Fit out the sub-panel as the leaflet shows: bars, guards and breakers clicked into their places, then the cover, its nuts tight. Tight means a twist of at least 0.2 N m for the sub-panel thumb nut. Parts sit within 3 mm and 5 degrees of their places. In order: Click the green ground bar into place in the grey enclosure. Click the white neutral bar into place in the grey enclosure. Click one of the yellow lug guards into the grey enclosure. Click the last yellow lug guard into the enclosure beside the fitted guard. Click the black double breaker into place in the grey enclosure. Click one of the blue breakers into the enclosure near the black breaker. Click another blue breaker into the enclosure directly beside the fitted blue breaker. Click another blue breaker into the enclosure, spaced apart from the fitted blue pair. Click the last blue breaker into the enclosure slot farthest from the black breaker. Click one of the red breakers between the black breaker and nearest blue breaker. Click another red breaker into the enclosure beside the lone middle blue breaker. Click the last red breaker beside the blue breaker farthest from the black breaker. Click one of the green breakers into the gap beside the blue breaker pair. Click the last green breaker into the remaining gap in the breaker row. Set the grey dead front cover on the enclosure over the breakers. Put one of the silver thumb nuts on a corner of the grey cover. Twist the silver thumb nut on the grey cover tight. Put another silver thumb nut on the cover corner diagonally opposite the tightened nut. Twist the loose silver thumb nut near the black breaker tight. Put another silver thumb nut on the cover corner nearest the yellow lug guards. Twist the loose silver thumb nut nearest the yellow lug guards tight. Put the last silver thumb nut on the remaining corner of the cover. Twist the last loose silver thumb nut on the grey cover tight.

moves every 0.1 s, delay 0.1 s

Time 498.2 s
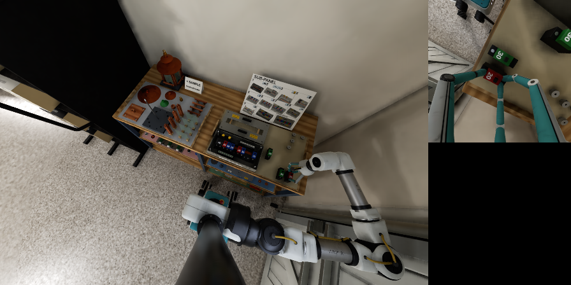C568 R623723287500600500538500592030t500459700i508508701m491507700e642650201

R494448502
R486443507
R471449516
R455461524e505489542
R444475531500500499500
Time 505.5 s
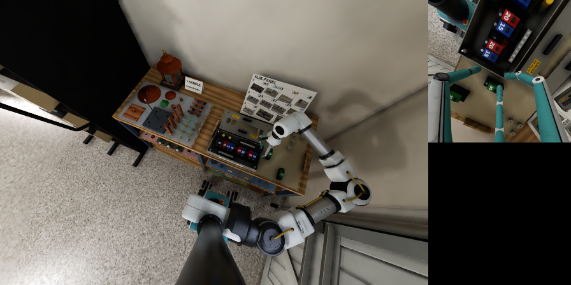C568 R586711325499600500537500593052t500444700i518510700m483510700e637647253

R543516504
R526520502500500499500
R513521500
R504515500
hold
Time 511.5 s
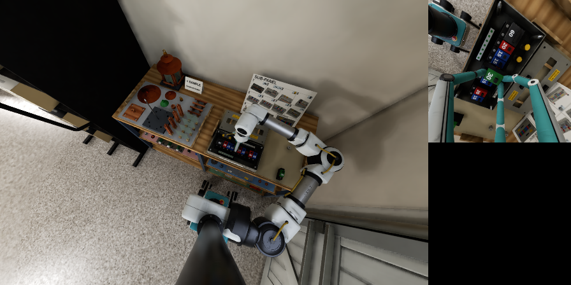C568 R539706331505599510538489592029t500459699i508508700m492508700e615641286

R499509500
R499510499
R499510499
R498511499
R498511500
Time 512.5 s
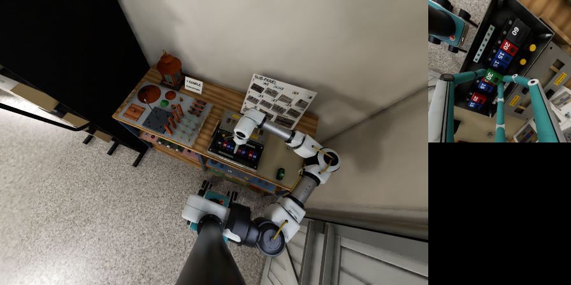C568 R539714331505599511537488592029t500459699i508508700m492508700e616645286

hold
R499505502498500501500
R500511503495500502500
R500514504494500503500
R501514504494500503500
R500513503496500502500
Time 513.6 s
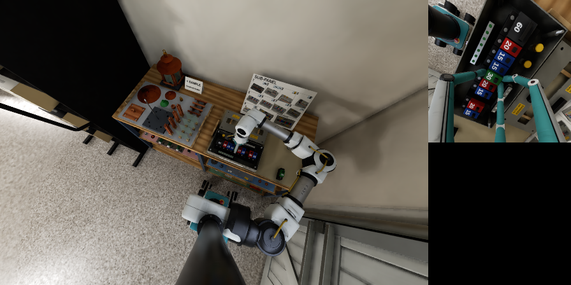C568 R540722332501600503538497593029t500459699i508508700m492508700e616652286

R498510499
R499512499t500506500i500494499m501494499
R499513500t500509500i500491498m501491498
R499513500t500512500i500488497m501488497
Rt500515500i499484497m502485497
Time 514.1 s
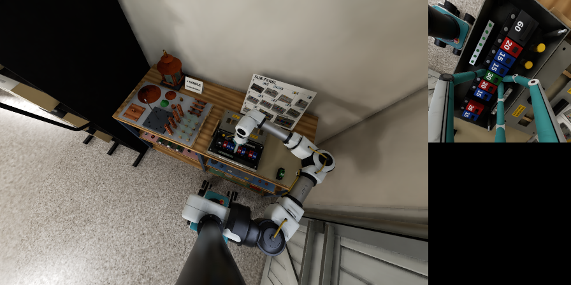C568 R540724333500600502537498593030t500459699i508508700m492508700e616652287

Rt500517500i499481497m503482497
R498508499i498478496m503479497
R498504498
R498500498
R498496497
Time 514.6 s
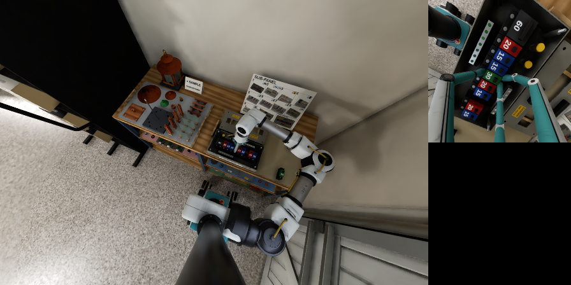C568 R540723333500600501538499593030t500456701i509505700m491505700e615652287

hold
Rt500508498i498499499m502499498
Rt500513496i496499498m503499497
R497497497t500515496i495498497m504498495
Rt500518496i494493496m506493495
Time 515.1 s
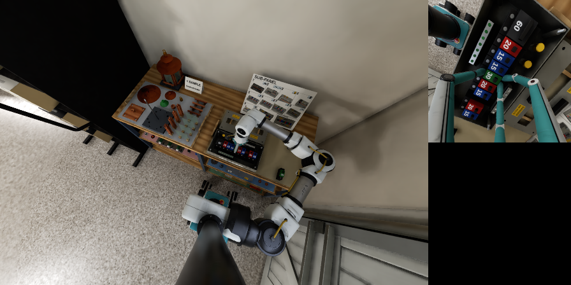C568 R540723332501600502537497593031t500458699i508509701m491508700e615652286

Rt500521496i494488495m507489495
Rt500498499i503497497m497497497
Rt500486499i508500497m492500497
Rt500477499i513503498m488503497
Rt500474499i515507501m485507500
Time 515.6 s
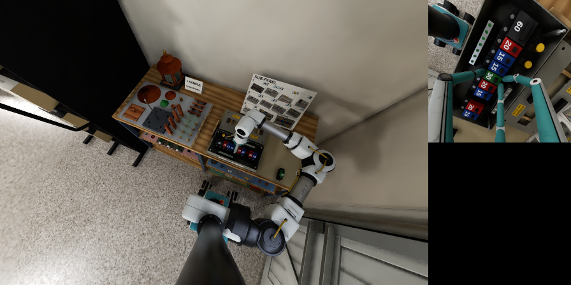C569 R539722332501600503538497593041t500450698i512509697m487508696e615651286

Rt500494501i508507504m496505503
Rt500507501i498501502m503500503
R499500499t500511501i494497501
Ri494495499m504497501
Rm501498501
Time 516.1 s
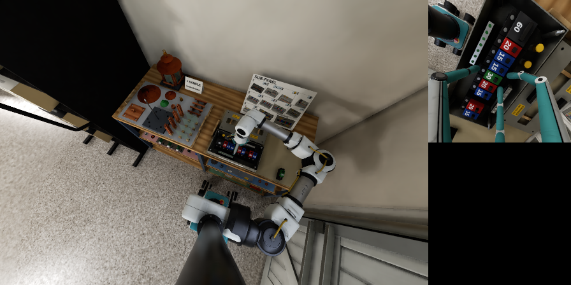C568 R540722332501600503538497593054t500443699i519513700m482512699e615651286

Ri499498500
hold
hold
R500489499
R502479498
R513469492
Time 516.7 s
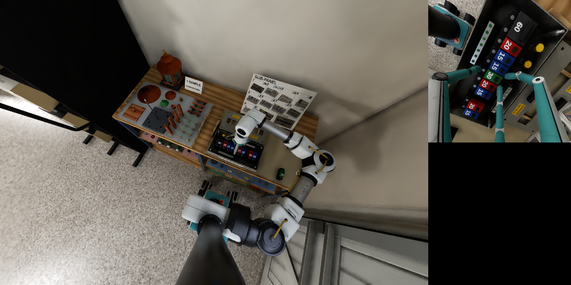C568 R540720332501600503538497593052t500443699i517510700m483510700e616650285

R526466484
R541471475499500500500
R552478469
R558486466e541495442
R561492465e539498437
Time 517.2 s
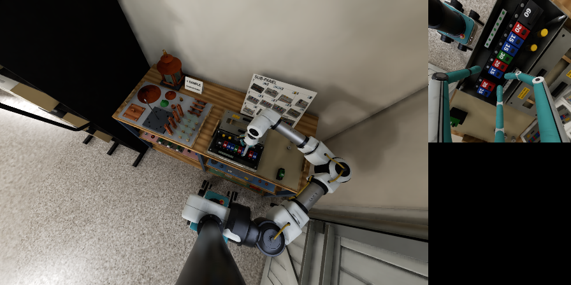C568 R556710323501600503537497593052t500443699i517510700m483510700e628646271

R561496464498500500500e537500432
R561498463
R561498463
R561499464
R561500464
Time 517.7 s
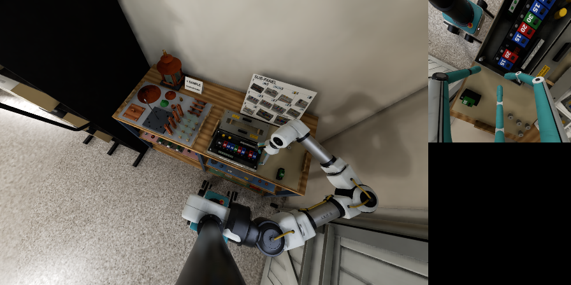C568 R578709311500600502537498593052t500443699i517510700m483510700e639646250

R561501464498500500500
R561503464
R559506465
R551511469
R540516475
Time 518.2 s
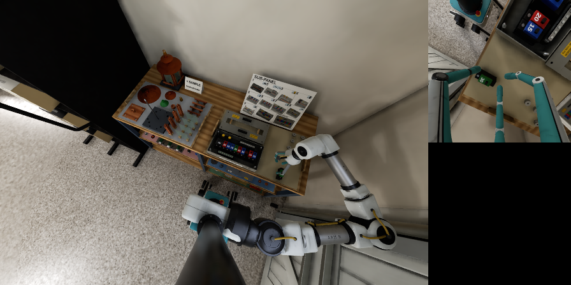C568 R605711296499600500537500593052t500443699i517510700m483510700e644648217

R525520485
R512521492
R504515497
hold
hold
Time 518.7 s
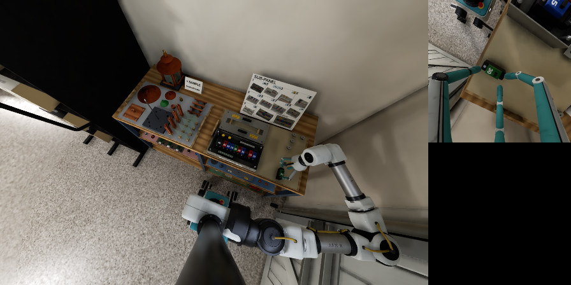C568 R611718292500600500537500593052t500443699i517510700m483510700e644650210

hold
hold
R498504499500501500500
R498508500500502500500
R498513500
R498515500
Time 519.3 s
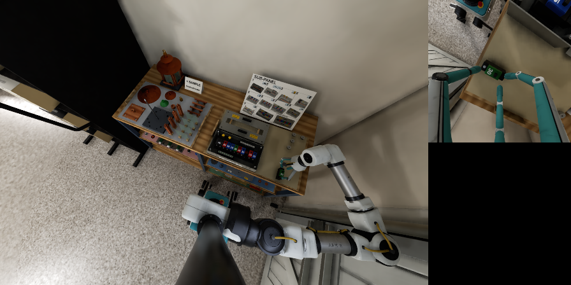C568 R611720292500600500538500592052t500443699i517510700m483510700e644650210

R498514499
R499511499
R498507499
R498504499
R498502499
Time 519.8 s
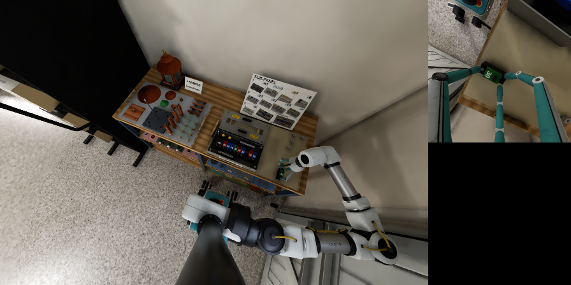C568 R611725292500600500539500592052t500443699i517510700m483510700e644651210

hold
hold
hold
Rt500514501i490494500m510494500
Rt500519501
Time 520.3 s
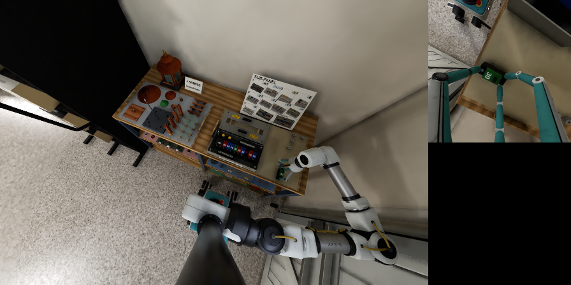C568 R611726292500600500539500592046t500447699i515509700m485509700e644652210

hold
Rt500511499i495497499m504497499
Rt500516498i493494498m506494498
Rt500521496i491492496m507492497
Rt500525495i490489495m509489496
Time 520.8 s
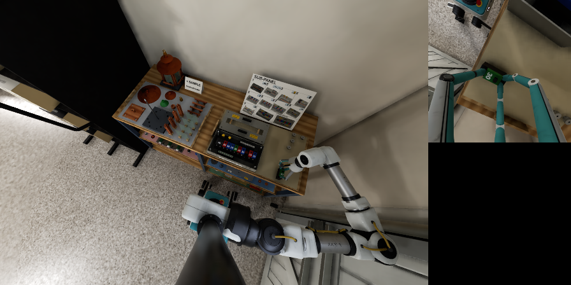C568 R611726292500600500539500592032t500457700i509507701m491507701e644652210

Rt500527495i489486494m510486495
Rt500527495i489482493m511482494
hold
hold
R499492499
R499484499
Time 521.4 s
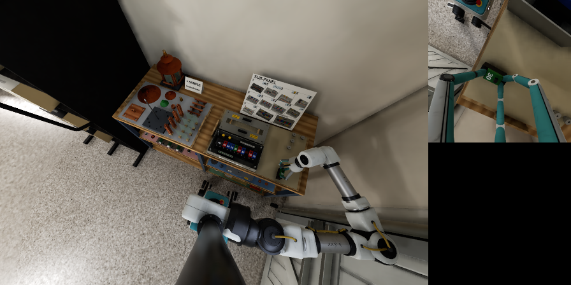C568 R611726292500600500539500592030t500459700i508508700m492508700e644652210

R499473499
R498463500e500490500
R496452501
R491445504
R478448511501500499500
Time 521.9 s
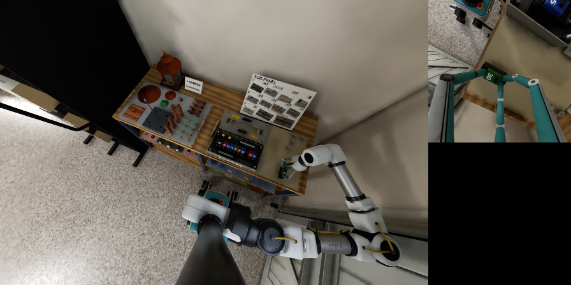C568 R611714293500600500539500592030t500459700i508508700m492508701e644648211

R463457520
R450470527502499498500
R443481531503499498500e496491557
R439489532503499498500e494490558
R438494533504500499500
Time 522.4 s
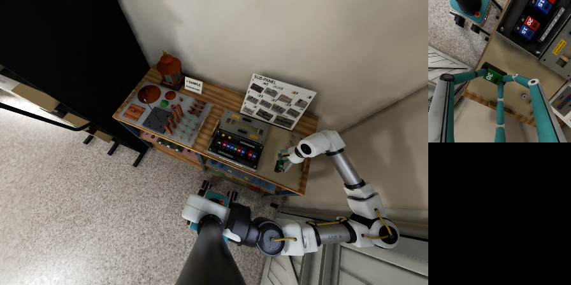C568 R595700302502600503538497592030t500459700i508508700m492508701e643644231

R438497533504500499500
R438499533504500499500
R439501533504499499500
R441503531504499499500e476495557
R448506528503500499500
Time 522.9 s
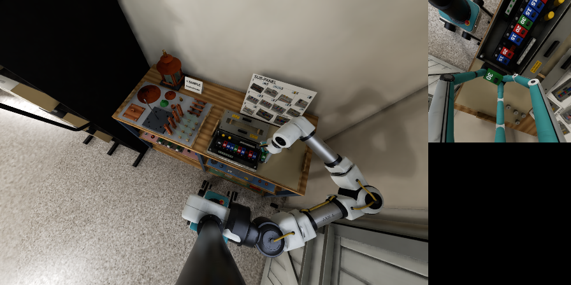C568 R574699314504600507538492592030t500459700i508508700m492508701e637642252

R456508523503500499500
R467510517
R478512511
R487509505
hold
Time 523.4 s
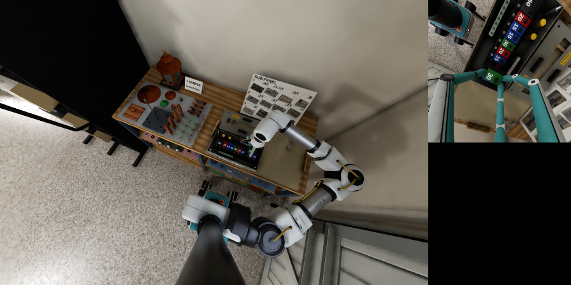C568 R558703322505599510538489592030t500459700i508508700m492508701e629641269

hold
hold
hold
R499502500
R499505500500500499500
R499508500
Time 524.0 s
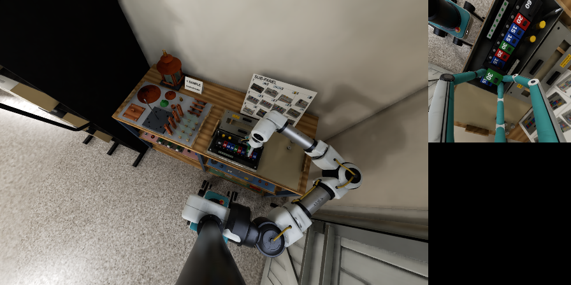C568 R557705323505599511538488592030t500459700i508508700m492508701e628642270

R498509500
R498509500
R498510500
R499510499
R499511499
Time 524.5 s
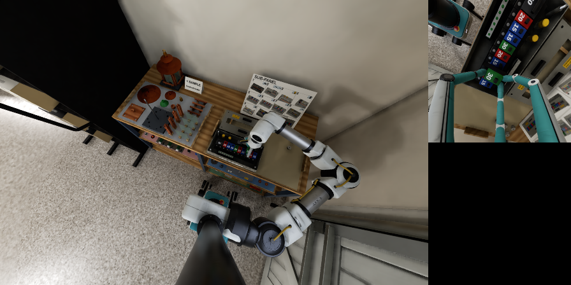C568 R557709324506599511538488592030t500459700i508508700m492508701e628644271

R499511499
R499510499
R498507499
hold
hold
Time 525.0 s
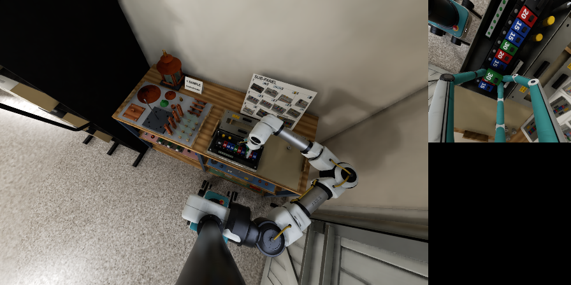C568 R557713323506599510538488592030t500459700i508508700m492508701e628646270

hold
hold
R500505502497500501500
R500510503495500502500
R501514505493500502500
R501514504493500502500
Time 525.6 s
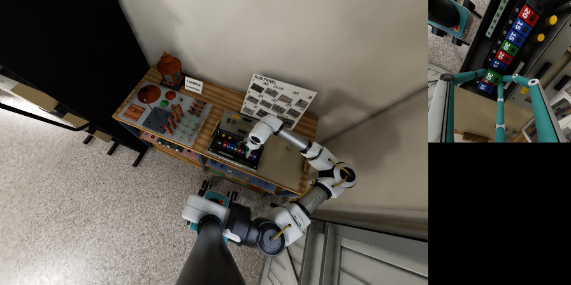C568 R557716324504600507538492592030t500459700i508508700m492508701e628648271

R500513503
R499512501
R499510500
R499509499
R499510499
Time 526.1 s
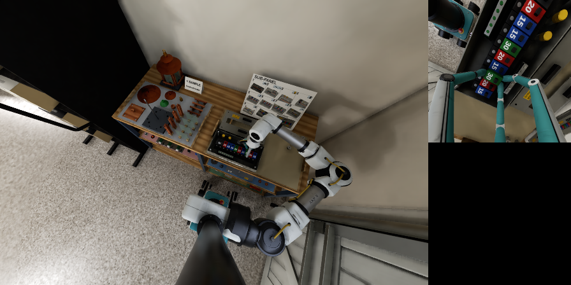C568 R557721324503600502538497593030t500459700i508508700m492508701e627651272

R499510499
R498510500
R498512500t500506500i499494499m502494498
R499513500t500509500i498491498m502491497
R499513500t500512500i498488497m503488496
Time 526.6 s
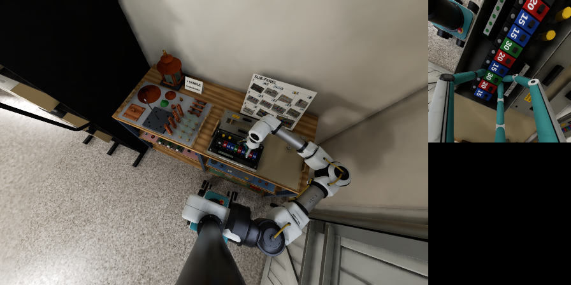C568 R557723325503600502537497593030t500459699i508508700m491508700e627652273

Rt500515500i497485497m504485495
R499512499t500518500i496481497m506482495
R499508499t500519499i496479496m508479494
R498503498502500499500
R498499498
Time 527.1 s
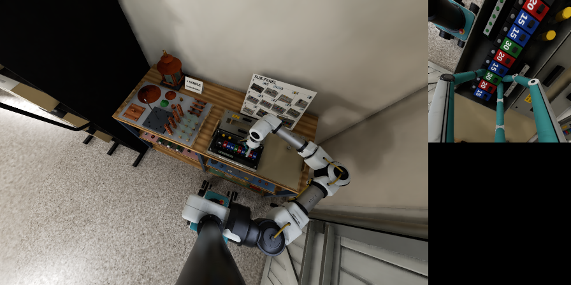C568 R557723326502600500537499593030t500458700i508506700m491506700e627652273

R498496497
R498495497
Rt500509497i498497498m503497499
Rt500514496i496496497m504496499
Rt500516496i495494496m505494498
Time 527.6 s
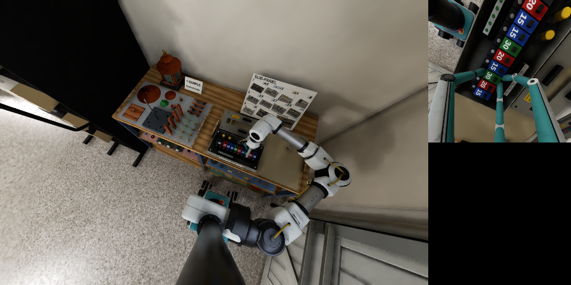C568 R557723324502600501537498593031t500457700i509507701m491507701e627652271

Rt500521495i493490495m506490496
Rt500523496i492486495m507486495
Rt500500499i502495497m498495497
Rt500487500i507498497m492498498
Rt500477499i512501497m487501498
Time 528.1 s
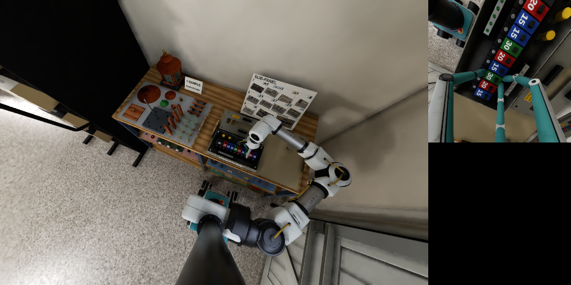C568 R557723324503600502537497593032t500457699i509508699m491508700e627652271

Rt500473499i515505500m485505500
Rt500492500i514509503m488509503
Rt500506501i502505504m499506503
Rt500512501i494499502m506500501
Ri491496500m508495499
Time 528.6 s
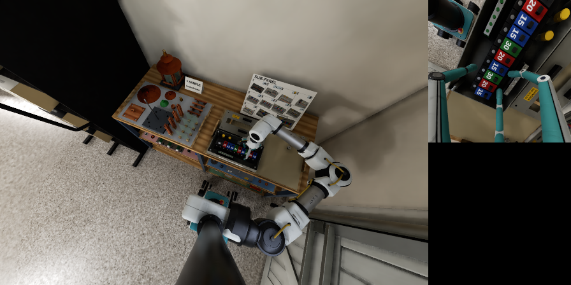C568 R557722324503600502537497593066t500439699i525515700m476516701e627651272

Ri494496499
hold
Rm501499499
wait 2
R498490500
R498480502500502500500e500488500
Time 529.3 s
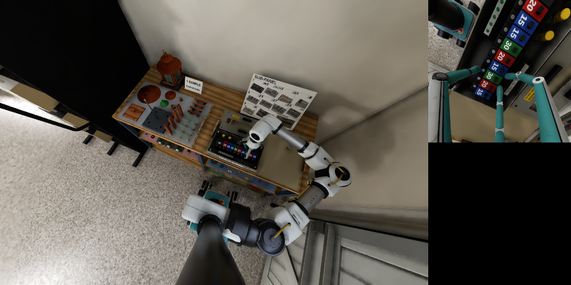C568 R557722324503600502537497593052t500444699i517511700m483510699e627651272

R496471513500510500500
R494467526501520499500
R491471542501534499500
R489478554502545499500
R488485561502552499500
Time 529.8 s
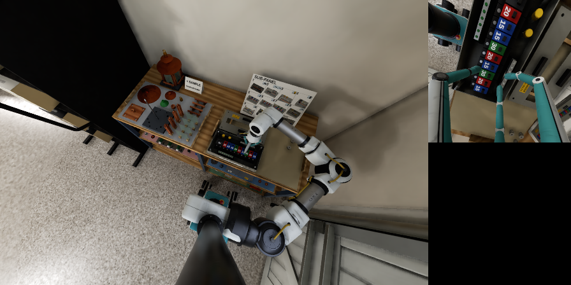C568 R556712334504600502559496581051t500444699i517510700m483510699e621645280

R487491564502555498500
R487495566502556498500
R487498566502557497500
R488502567502557497500
R488506565502555497500
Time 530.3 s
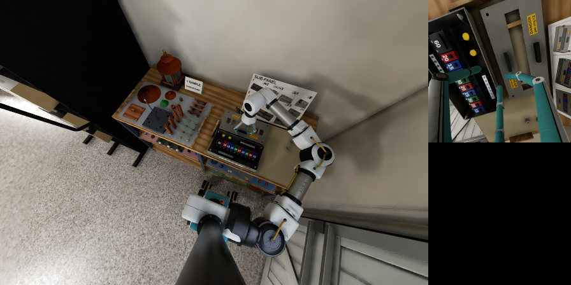C568 R551709359506600499598494518051t500444699i517510700m483510699e603643296

R489516559502547497500
R491526548502537498500
R494534532502523498500
R497537517
R499534506
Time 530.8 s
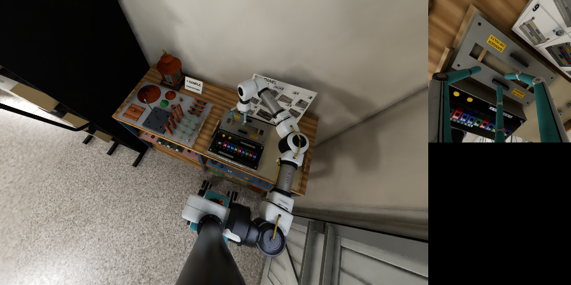C569 R548718379508600495593491464051t500444699i517510700m483510699e587648305

R499527501
R499518499
hold
hold
hold
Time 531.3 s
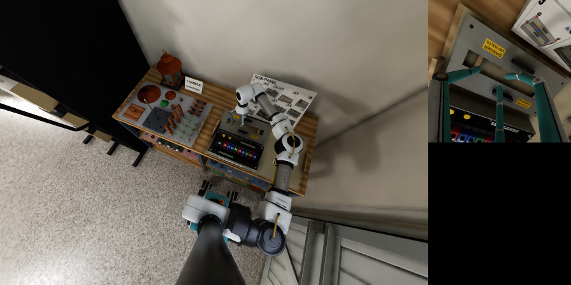C569 R548727380508600496592491462051t500444699i517510700m483510699e586651305

hold
Rt500485500i514507500m486508500
Rt500488502i521512503m478512503
Rt500479499i524514503m476514503
Rt500476496i524514501m475514501
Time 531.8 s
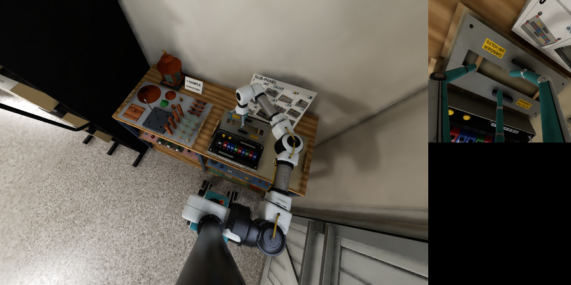C569 R548727380508600496592491462092t500428700i537522702m462522702e587651305

Rt500475495i525514499m475514499
Rt500482496i525514497m476514497
Rt500487498i519511498m482510498
Rt500488497i514508498m487508498
Rt500489497i509505499m491505499
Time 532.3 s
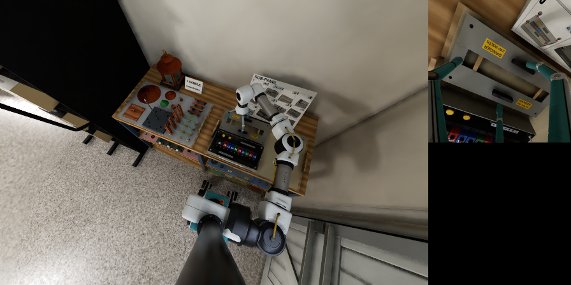C569 R548727380508600496592491462165t500396694i571541700m429541700e586651305

Rt500488496
Rt500490497m498501500
Rt500490496
Rt500491496
hold
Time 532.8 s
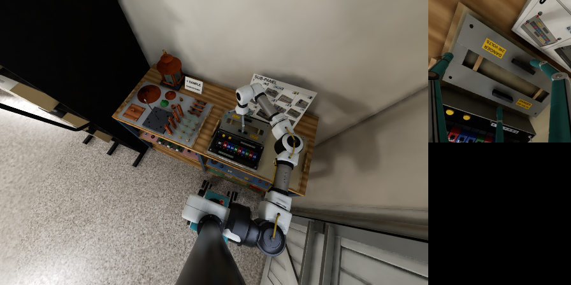C569 R548727380508600496592491462175t500379688i576544700m424544699e586651305

hold
R499503500
R500507500
R500512500
R500515500
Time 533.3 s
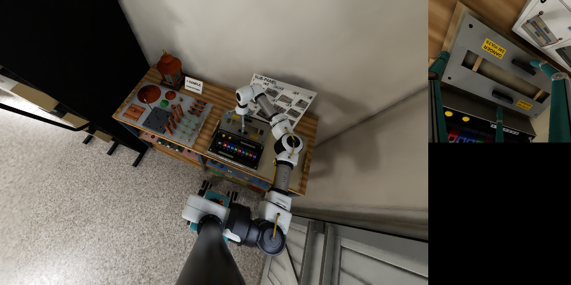C569 R549729380508600496592491462175t500375686i576544700m424544699e586652305

R499514499
R499511499
R499507499
R499504499
hold
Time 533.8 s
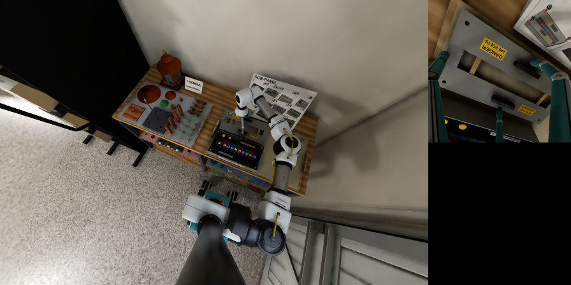C569 R549733380508600496592491462175t500375686i576544700m424544699e586655305

hold
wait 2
Ri488493501m512493501
hold
Ri489494501m512493501
Ri490495499m510494499
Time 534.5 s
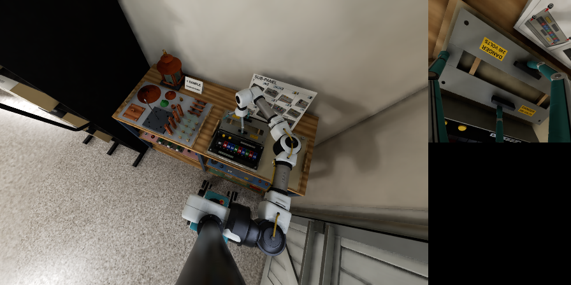C569 R549734380508600496592491462171t500375686i566538700m435538700e586655305

Ri489494499m511494499
Ri490495500
Ri490497501m510498501
Ri490498501
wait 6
R498491499
R498482499
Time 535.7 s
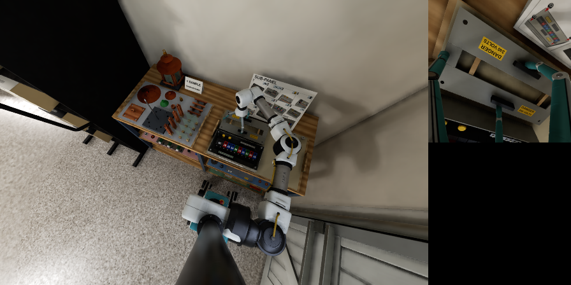C569 R549734380508600496592491462168t500375686i565535699m436535699e586655305

R499471499
R499461498
R497450495
R495447489
R489451474
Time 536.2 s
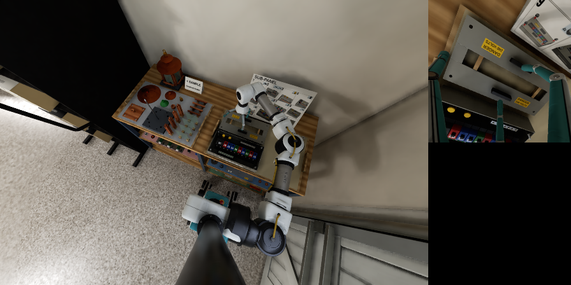C569 R548721379508600497592491462156t500375686i555533700m445533700e587647304

R482462458
R476474445
R474484439
R473492435
R472497434
